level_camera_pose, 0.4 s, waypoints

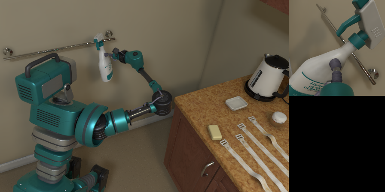R -185 687 1001, -93 12 36, 12 -80 59, 0. Camera 1778, 3 71 71, 100 -4 0
R454672500407512536512420559000

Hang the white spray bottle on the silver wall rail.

R434673499402512515500420560000
